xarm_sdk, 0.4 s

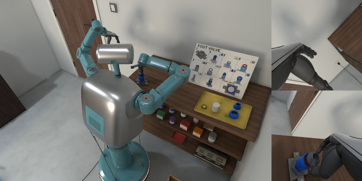R 434 81 107, 4 4 -100, 67 74 6, 11, tips 17 28 107, 18 64 108, 6 44 66. L 440 368 261, 0 0 -100, -100 0 0, 96, tips 15 12 123, 21 -106 124, 4 -106 125. Base. Camera -436 -739 999, 51 54 -67, 66 -75 -10
right.set_servo_cartesian([434.5, 81.2, 106.5, 176.7, 0.0, 138.2])
right.set_gripper_position(101)
right.move_thumb(17.4, 27.6, 106.9)
right.move_index(17.8, 64.2, 108.4)
right.move_middle(6.2, 44.0, 66.0)
left.set_servo_cartesian([439.5, 368.4, 261.4, -180.0, 0.0, -90.0])
left.set_gripper_position(850)
left.move_thumb(15.1, 12.0, 123.1)
left.move_index(21.2, -105.6, 124.2)
left.move_middle(4.1, -106.2, 125.3)
base.move(0.0, 0.0, 0.0)

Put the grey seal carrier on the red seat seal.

right.set_servo_cartesian([433.1, 81.2, 96.8, 176.7, -4.0, 138.2])
right.set_gripper_position(75)
right.move_thumb(17.2, 29.3, 105.3)
right.move_index(18.4, 60.3, 106.6)
right.move_middle(6.2, 44.1, 66.2)
left.set_servo_cartesian([439.5, 368.3, 261.4, -180.0, 0.0, -90.0])
